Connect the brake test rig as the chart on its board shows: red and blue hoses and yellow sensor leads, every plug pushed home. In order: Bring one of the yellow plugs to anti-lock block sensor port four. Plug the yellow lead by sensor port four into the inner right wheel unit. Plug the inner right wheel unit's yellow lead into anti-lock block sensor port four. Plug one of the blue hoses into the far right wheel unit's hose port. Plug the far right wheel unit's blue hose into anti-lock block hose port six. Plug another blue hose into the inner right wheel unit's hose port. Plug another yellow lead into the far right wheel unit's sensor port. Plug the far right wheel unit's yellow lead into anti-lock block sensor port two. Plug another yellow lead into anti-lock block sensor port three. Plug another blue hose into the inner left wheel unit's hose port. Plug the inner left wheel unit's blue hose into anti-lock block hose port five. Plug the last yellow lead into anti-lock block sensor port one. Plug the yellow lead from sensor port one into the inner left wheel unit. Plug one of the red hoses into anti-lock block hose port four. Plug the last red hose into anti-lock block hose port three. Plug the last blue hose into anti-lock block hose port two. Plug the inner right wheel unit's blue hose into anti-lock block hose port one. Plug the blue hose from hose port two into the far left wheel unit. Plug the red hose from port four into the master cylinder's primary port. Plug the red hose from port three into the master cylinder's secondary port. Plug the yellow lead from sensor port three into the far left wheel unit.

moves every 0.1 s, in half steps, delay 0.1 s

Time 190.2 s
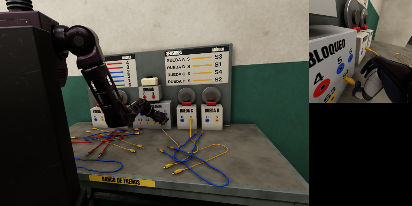C513 R507589505510583554599500483013t514522591i514557592m505537563r492534556l482532550e460550421

R507470465494478500500
R508472461494478500500
R510474458494478502500
R511476456494478502500
R511482462494482500500
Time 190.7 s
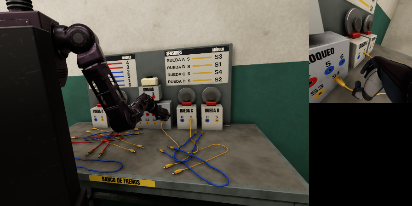C513 R509582496499586550600500502012t514522591i514557592m505536562r492534556l482532550e468550408

R509488471496488499500
R504494484498494501500
hold
hold
hold
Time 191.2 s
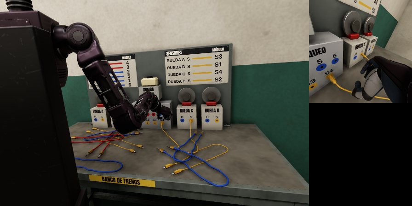C513 R511579489494588547599500512012t514522591i514557592m505536562r492534556l482532550e473548401

B499497500
B496487500
B492473500
B489462500
B488456501
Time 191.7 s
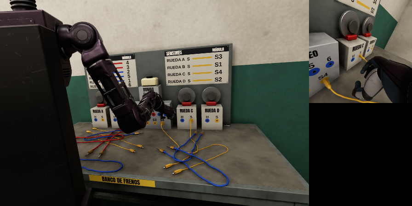C513 R518579488495588547599500511012t514522591i514557592m505536562r492534556l482532550e479548400

B488456501
B489461500
B491471500
B495484500
hold
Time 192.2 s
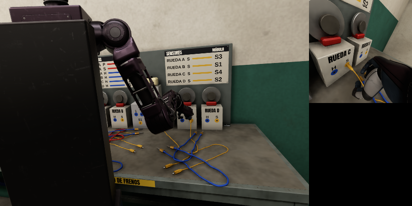C513 R541580485494588547599501512012t514522591i514557592m505536562r492534556l482532550e501548397

hold
hold
hold
hold
hold
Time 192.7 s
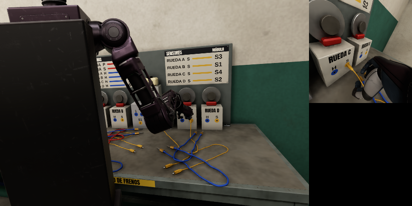C513 R540579485494588547599500512012t514522591i514557592m505536562r492534556l482532550e502548396

hold
hold
hold
hold
hold
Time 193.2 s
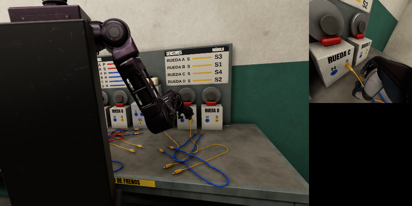C513 R540579485494588547599500511012t514522591i514557592m505536562r492534556l482532550e502548396

R509500496500506500500t500499500i500501500
R522502490500512500500
R535506485498518501500
R543512483498522501500t500499500
R545516482498526499500
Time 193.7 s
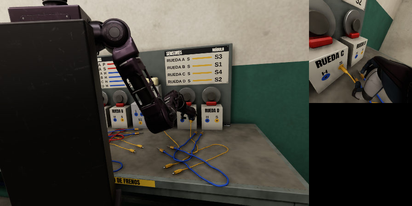C513 R546580483498588547600501502014t514521591i514558592m505536562r492534556l482532550e502548397

R541520483498528499500
R534524487498526499500
R528532489498526501500
R525542491498526501500
R523546494498526501500
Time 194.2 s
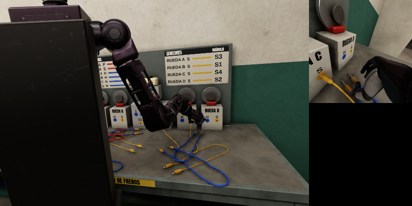C513 R555587479509589545598501480014t514521591i514558592m505536562r492534556l482532550e500549402

R515542496498520499500
R505534497498514499500e499498519
R499518498498508501500
R499504498500504500500
hold
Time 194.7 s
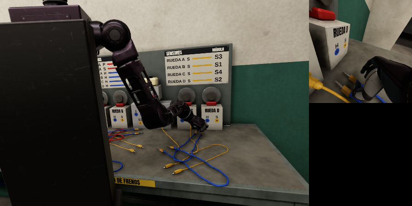C513 R558595478514590542594501467014t514521591i514558592m505536562r492534556l482532550e499549408

hold
hold
R498502501500502500500
R501506502500506500500
R501508502500510500500
R502510501499512498500
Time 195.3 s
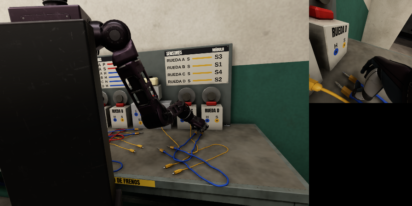C513 R559596478516590542593501464014t514521591i514558592m505536562r492534556l482532550e498549409

R502510501499512498500
R500512500500512500500
R500512500500512500500
R500510500500510500500
R502510499500510500500
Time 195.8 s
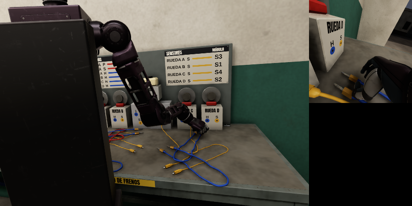C513 R560599478520589540589500455014t514521591i514558592m505536562r492534556l482532550e497549414

R502510499500512500500
R500510500499510498500
R498512501
R498512501
R498510499
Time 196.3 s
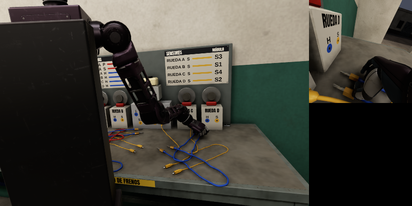C513 R560602479523589538586500449014t514521591i514558592m505536562r492534556l482532550e496548418

R498498499
Rt499500500
hold
hold
hold
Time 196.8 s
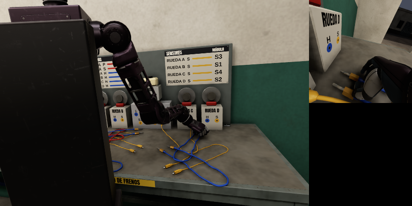C513 R560602479523589538586500449014t514521590i514558592m505536562r492534556l482532550e496548418

hold
hold
hold
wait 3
Rt500505500i500495500
hold
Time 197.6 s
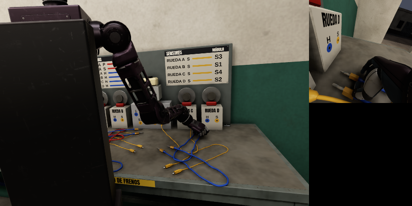C513 R560602479523589538586500449014t514521590i514558592m505536562r492534556l482532550e496548418

Ri501495500
Ri501495500
Ri501495500
Rt500499500i500495500
Rt500496500i500495500
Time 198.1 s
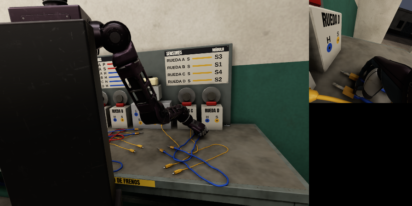C513 R560602479523589538586500449005t514526590i515551592m505536562r492534556l482532550e496548418

Ri500495500
Ri500495500
Rt500501500i500499499
Rt501507498i501496497m500500499r500500499l500501499
Rt502512496i502492494m500500497r500500497l501500498
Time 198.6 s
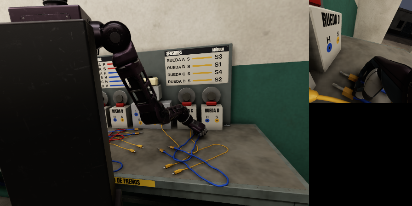C513 R560602479523589538586500449006t514522590i516545592m505536562r492534556l482532550e496548418

Rt502514494i503489493l501500498
Rt500501501i500500502m500500501r500500501l500500501
R498500499t499501503
Rt499502502
R498502499t500504501
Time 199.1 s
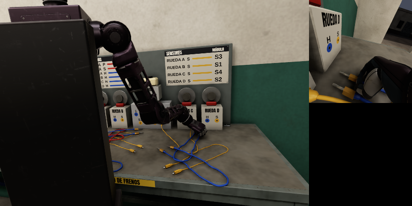C513 R560602479523589538586500449000t515530589i516541590m506536561r492534555l482533550e496548418

Rt500505500
hold
Rt500504500
R500502500t500504497i501495497m500500499r500500499l500500499
Rt501509495i502490494m500500498r499500497l501500498
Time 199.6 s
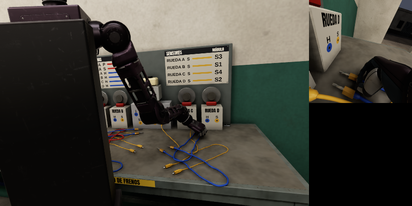C513 R560602478523589538586500449000t515534590i516543592m505536562r492534556l482533550e496548418

Rt501512492i502487491m500500497
Rm500500497l501500498
Rm500500497r500500498l501500498
Rm500500497r500500498
Rr500500498l500500498
R498500501m500500498
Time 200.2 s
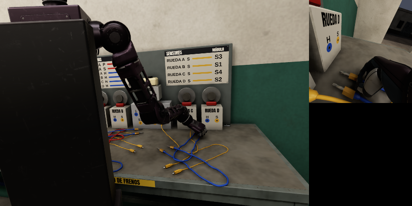C513 R560603478523589538586500449000t515534590i517541591m506536557r492534552l483533547e496548418

Rt501508495i501494495m499500500
R500498500t500497499i499506499m500500503r500500502l500500501
Rt499489501i498515501m500500505r500500502l500499502
Rt499487502i498516501m500500505l500500504
Rm500501503r500500502
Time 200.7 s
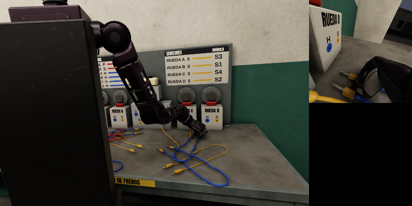C513 R560602479523590538586500449002t514529590i515550591m505536560r492534552l482532547e496548418

Rt500495500i499505500
Rm500500501r500500502
Rt500498499r500500502
hold
hold
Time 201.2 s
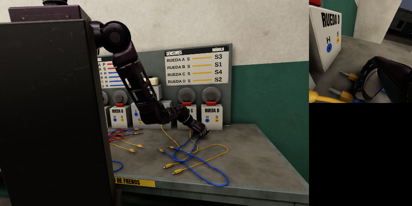C513 R560602479523589538586500449014t514521590i514558591m505536562r492534555l482533550e496548418

Rt501499500
hold
R499500498
R501500498t500500501
R503500497
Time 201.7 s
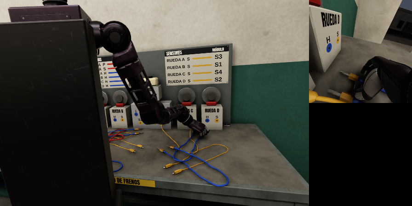C513 R560602478523589538586500449015t515520590i514558591m505536562r492534556l482533550e496548418

R503500497
R503502495t500501500
hold
R501500498
R503500497
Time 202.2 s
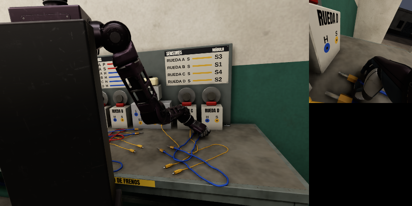C513 R561603478523589538586500449014t515521591i514558591m505536562r492534556l482533550e497548418

R503500497
R503500495
R503500497
R503502497
R503502497
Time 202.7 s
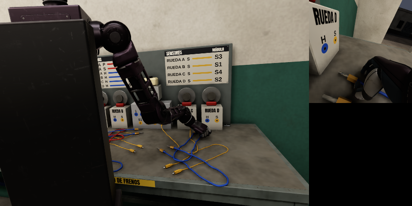C513 R563603477523589538586500449014t515521591i514558591m505536562r492534556l482533550e498548417

hold
R503500497
R503500497
R501500498
hold
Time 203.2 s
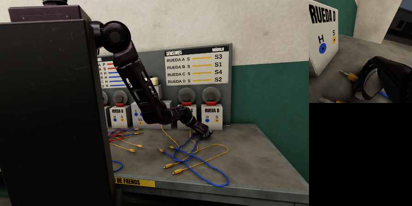C513 R564604476523589538586500449014t515521591i514558591m505536562r492534556l482533550e498547417

R498500499
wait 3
R494500502501504502500
R491500504499510502500
R491502506499510502500
R495504503
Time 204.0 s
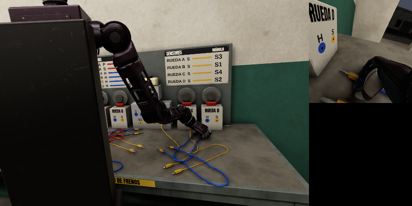C513 R563604477524590537584500445014t515521591i514558591m505536562r492534556l482533550e498547419

hold
R499502496
R499502496
R499504498
Rt499500500
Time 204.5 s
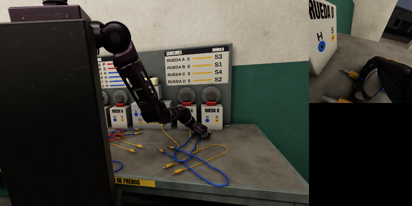C513 R563605477524590537583501444014t515521591i514558591m505536562r492534556l482533550e498547420

R498498501
Ri500500501
hold
R498500499
hold
hold
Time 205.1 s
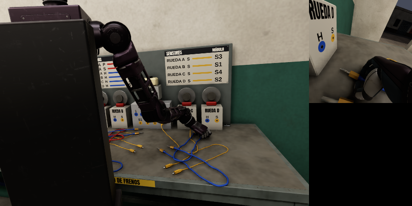C513 R563605477524590537583501444014t514521591i514558592m505536562r492534556l482533550e498547420

Rt500505500i500495500
hold
Ri500495500
Ri500495500
Ri501495500
Rt500501500i501495500
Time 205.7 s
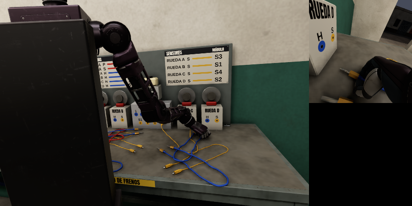C513 R563605477524590537583501444006t514526591i515552592m505536562r492534556l482533550e498547420

R500502500t500502500i501495500
Rt500503500i500495500
Rt500503500i500499500
R498500501t500503498i500496497m500500499r500500499
Rt501508496i502492495m500500498r500500498l500500498
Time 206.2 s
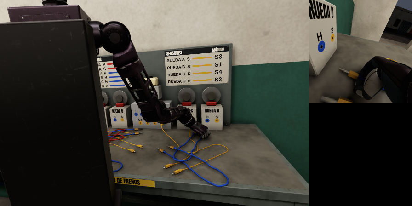C513 R563605477524590537583501444002t515527591i515547592m505536562r492534556l482533550e498547420

Rt501512494i503488492m500500497l501500498
Rt501508496i502492495m500500497r500500497
Rt500504498i500496498m500500497l501501498
Rm500500497r500500498
Rr500500498l500500498
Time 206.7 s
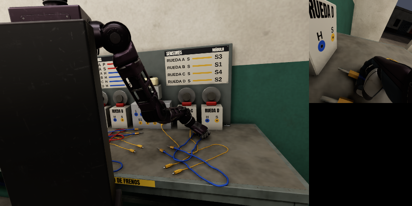C513 R563605477524590536583501444001t515528589i517546591m505536558r492534552l482533547e498547420

Rm500500497r500500498l500500498
Rt501506498i501495498r500500498
hold
Rm500501498r500500498l500500498
R498498499
R498496499
hold
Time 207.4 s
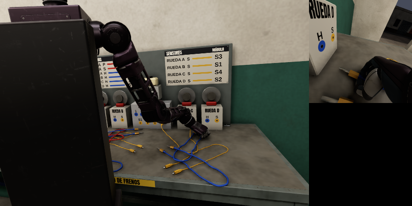C513 R563605477524590536583501444001t515528590i516546591m505537554r492534549l482534544e498547420

R498494499i501494497m500501499r500501499l500501499
hold
R498494501
R498492501
R498490501r500501499
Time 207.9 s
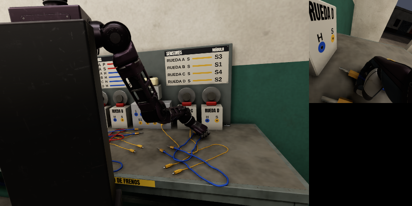C513 R563605477524590536583501444002t515528590i516546591m505538553r492534548l482535543e497547420

R504490499500496500500
R517488502500490500500
R528484503501484498500
R528484503499480498500
R524482504500480500500
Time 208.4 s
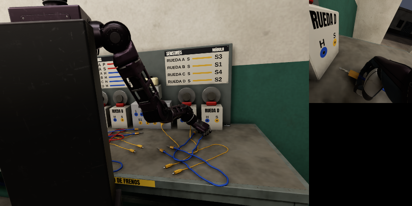C513 R566602477522590538586500449002t515528590i516546591m505538553r492535547l482535542e500547418

R520480505500480500500
R514478507500480500500
R510476508500480500500
R506474509502482499500
R504472509502482499500
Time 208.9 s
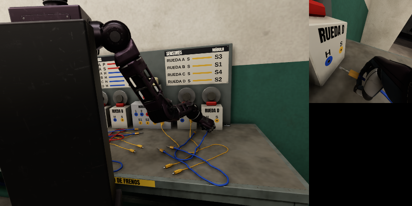C513 R571597479515590541594500465002t515528590i516545591m505538553r492535547l482535542e505545414

R502474508500484500500
hold
R498496501500496500500
hold
hold
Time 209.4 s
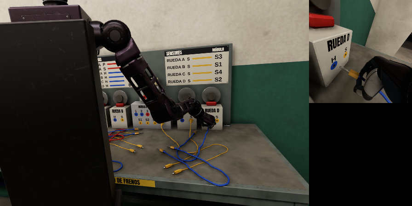C513 R572593480511590543597500475002t515528590i516545591m505538553r492535547l482535542e507545412

hold
R499498502
R499498504
R500498506498498501500
R500498508498496501500
R500498508498496501500
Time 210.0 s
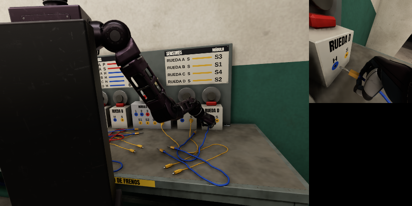C513 R572593481510590542597500476002t515528590i516545591m505538553r492535547l482535542e508544412

R501500510498496501500
R498500509
R498498507498498501500
R499498504
hold
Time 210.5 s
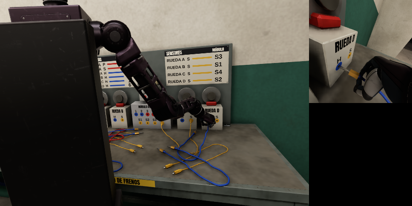C513 R572593483508591541598501479002t515528590i516545591m505538553r492535547l482535542e509543414

R499498502
R499498504
hold
R499498502
R499498502
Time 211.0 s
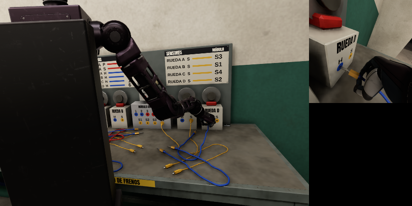C513 R573593484508591541598501479002t515528590i516545591m505538553r492535547l482535542e509543416

R499498502
R499498504
hold
R499498502
R499498502
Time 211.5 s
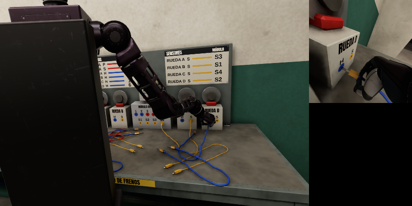C513 R573593485508591541598501479002t515528590i516545591m505538553r492535547l482535542e509542417

R499498504
hold
R499498504
R499498504
R499498504
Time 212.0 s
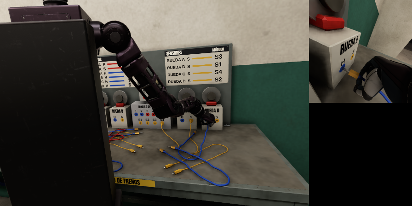C513 R573593486508591541598501479002t515528590i516545591m505538553r492535547l482535542e509542418

R499498504
R499498504
R499498504
R500498506t501508497i501494497r499501500
R500500506t501509496i501492496
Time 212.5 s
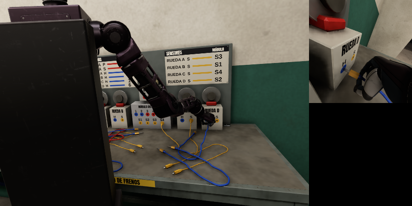C513 R573593487508591541598501479002t515528590i516545591m505538553r492535547l482535542e509542419

R498500499t502511495i502491495
hold
Rt502511495i502490495
hold
R498498501
hold
Rt501507497i501494497l500501500
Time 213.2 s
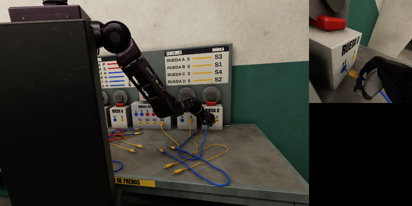C513 R573593487508591541598501479001t515528590i516545592m505538552r491536547l482535542e509542419

R499498504
R498498507
Rt501509496i501492496
Rt502510495i502491494
R499500504t502512494i502489493
Rt502513493i503488492
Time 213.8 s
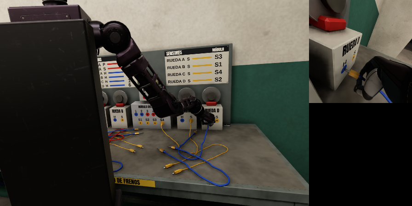C513 R573593487508591541598501479001t514528590i516545592m505538552r491536547l481536542e509542419

Rt502514493i503487492
Rt502515492
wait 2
R498498507
R498498509
R498498509
R498498507
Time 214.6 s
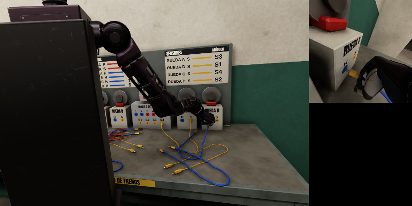C513 R573593488508591541598501479000t514529590i516545591m505538552r491536547l481536542e509541420

hold
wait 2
R497498505
R498498509
hold
hold
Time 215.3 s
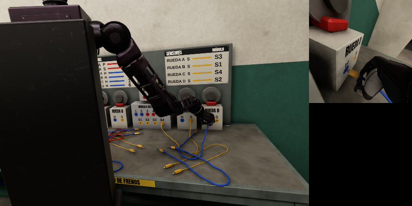C513 R573593489508591541598501478000t514529590i516545592m505538552r491536547l481536542e509541421

R499500504
hold
hold
R500498506
R499498511
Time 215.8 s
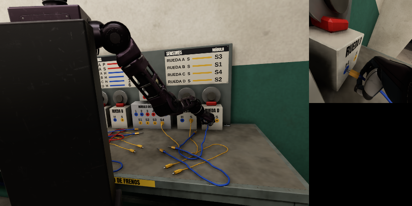C513 R574593489508591541598501478000t514529590i516545592m505538552r491536547l481536542e509541421

hold
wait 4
R499498513
R498498515
hold
hold
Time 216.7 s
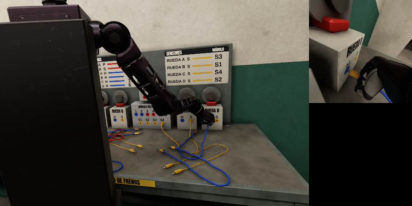C513 R574593489509591541598501478000t514529589i516545592m505538552r491536547l481536542e510540422

hold
Rt504514493i503486491
hold
hold
R500498515
R499498519
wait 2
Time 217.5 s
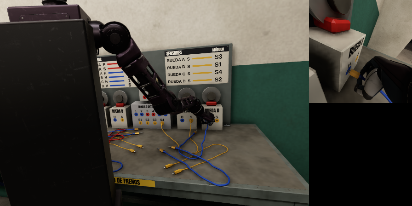C513 R574593490508591541598501478000t514529590i516545592m505538552r491536547l481536542e510540423

hold
hold
R498498509
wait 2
R499498513
R500498515
hold
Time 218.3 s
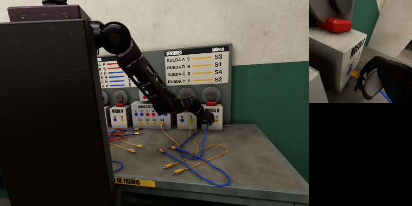C513 R574593491508591541598501478000t514529590i516545591m505538552r491536547l481536542e510540424

hold
hold
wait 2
R499498513
R500498515
hold
